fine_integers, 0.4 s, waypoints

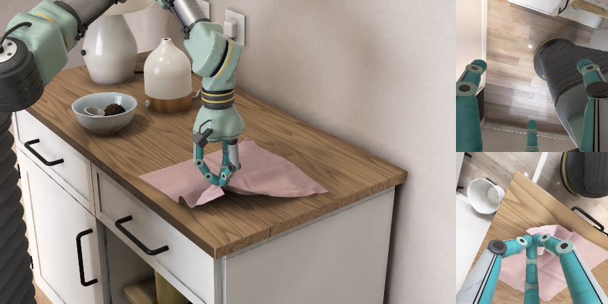R 180 -549 82, -3 -3 -100, 67 74 -4, 0, tips 0 -7 145, 7 3 145, -8 4 146. L 331 148 298, 0 0 -100, 0 -100 0, 142, tips 0 82 147, 71 -41 147, -71 -41 147. Camera -1073 -762 757, 89 14 -44, 15 -99 0
18013,-54906,8240,-11193,-29190,520,0,0,-708,14544,655,330,14530,-777,373,14552,33066,14759,29804,-31406,-12,34,14210,0,8201,14657,7109,-4105,14653,-7110,-4103,14653

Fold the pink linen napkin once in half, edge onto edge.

22731,-48478,11265,-12606,-28175,1979,0,0,-337,14293,131,106,14143,-178,76,14241,33098,14790,29757,-31422,3,15,14210,0,8202,14656,7109,-4105,14653,-7110,-4103,14653
